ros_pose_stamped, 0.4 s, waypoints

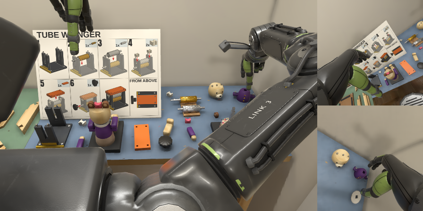R 573 -542 109, -4 -14 -99, 98 -21 -1, 67, tips 15 6 125, 24 87 126, 6 88 126, -10 40 66, -22 39 59. L 356 -63 361, 0 0 -100, -100 0 0, 96, tips 15 12 123, 21 -106 124, 4 -106 125, -13 -107 122, -28 -104 102. Camera -110 -205 546, 78 -3 -62, -4 -100 0
right_pose: {position: {x: 0.5727, y: -0.5422, z: 0.1093}, orientation: {x: 0.774, y: 0.629, z: -0.060, w: 0.042}}
right_gripper: {position: 0.0666}
right_thumb: {thumb_x: 0.0148, thumb_y: 0.0061, thumb_z: 0.1247}
right_index: {index_x: 0.0241, index_y: 0.0875, index_z: 0.1258}
right_middle: {middle_x: 0.0063, middle_y: 0.0880, middle_z: 0.1256}
right_ring: {ring_x: -0.0098, ring_y: 0.0400, ring_z: 0.0660}
right_little: {little_x: -0.0216, little_y: 0.0386, little_z: 0.0594}
left_pose: {position: {x: 0.3559, y: -0.0632, z: 0.3609}, orientation: {x: -0.707, y: 0.707, z: 0.001, w: 0.001}}
left_gripper: {position: 0.0960}
left_thumb: {thumb_x: 0.0150, thumb_y: 0.0120, thumb_z: 0.1231}
left_index: {index_x: 0.0211, index_y: -0.1056, index_z: 0.1242}
left_middle: {middle_x: 0.0040, middle_y: -0.1062, middle_z: 0.1253}
left_ring: {ring_x: -0.0126, ring_y: -0.1069, ring_z: 0.1215}
left_little: {little_x: -0.0282, little_y: -0.1044, little_z: 0.1022}

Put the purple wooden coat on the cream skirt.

right_pose: {position: {x: 0.6105, y: -0.5626, z: 0.0604}, orientation: {x: 0.791, y: 0.605, z: -0.070, w: 0.053}}
right_thumb: {thumb_x: 0.0148, thumb_y: 0.0077, thumb_z: 0.1247}
right_index: {index_x: 0.0241, index_y: 0.0880, index_z: 0.1258}
right_middle: {middle_x: 0.0063, middle_y: 0.0865, middle_z: 0.1256}
right_ring: {ring_x: -0.0098, ring_y: 0.0401, ring_z: 0.0654}
right_little: {little_x: -0.0214, little_y: 0.0386, little_z: 0.0594}
left_pose: {position: {x: 0.3555, y: -0.0634, z: 0.3610}, orientation: {x: -0.707, y: 0.707, z: 0.000, w: 0.000}}
